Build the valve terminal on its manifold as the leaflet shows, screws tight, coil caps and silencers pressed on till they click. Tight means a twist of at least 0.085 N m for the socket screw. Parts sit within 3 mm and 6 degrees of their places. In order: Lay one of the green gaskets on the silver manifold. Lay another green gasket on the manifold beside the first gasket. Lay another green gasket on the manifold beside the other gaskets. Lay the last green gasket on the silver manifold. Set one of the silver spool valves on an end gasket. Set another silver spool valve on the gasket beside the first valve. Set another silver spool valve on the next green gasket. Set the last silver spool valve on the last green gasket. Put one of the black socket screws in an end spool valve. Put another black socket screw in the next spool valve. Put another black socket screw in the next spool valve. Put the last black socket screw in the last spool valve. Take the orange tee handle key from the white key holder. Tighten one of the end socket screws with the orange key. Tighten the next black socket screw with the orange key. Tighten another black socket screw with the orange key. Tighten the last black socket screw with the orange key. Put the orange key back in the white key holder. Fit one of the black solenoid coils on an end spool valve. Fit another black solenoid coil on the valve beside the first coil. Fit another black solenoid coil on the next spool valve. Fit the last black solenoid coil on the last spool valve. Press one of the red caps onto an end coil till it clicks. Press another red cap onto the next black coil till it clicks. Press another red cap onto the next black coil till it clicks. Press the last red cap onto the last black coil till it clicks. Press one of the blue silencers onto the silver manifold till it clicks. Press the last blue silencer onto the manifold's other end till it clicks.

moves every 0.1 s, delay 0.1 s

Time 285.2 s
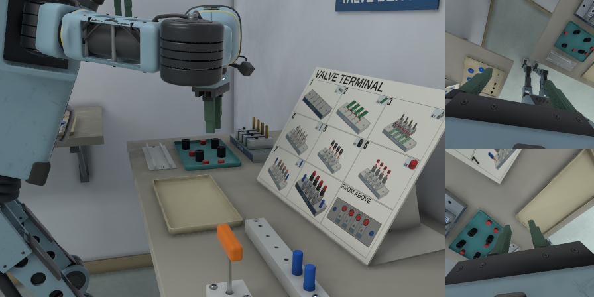C517 R495570505500600500473500404037e491520428 L424507621500600500544500410110e352460648

R480513557500487500500
R481514557501487500500
R482514558501487500500e509509561
R482514558501487500500
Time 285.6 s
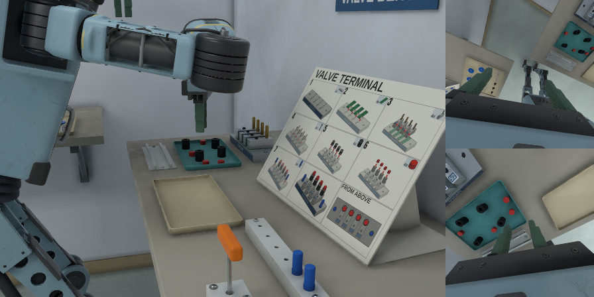C517 R487576530500600500493500400037e501527455 L424507621500600500544500410110e352460648

R482514558501487500500
R482516557500487500500
R483514555500489500500
R485514550501490500500
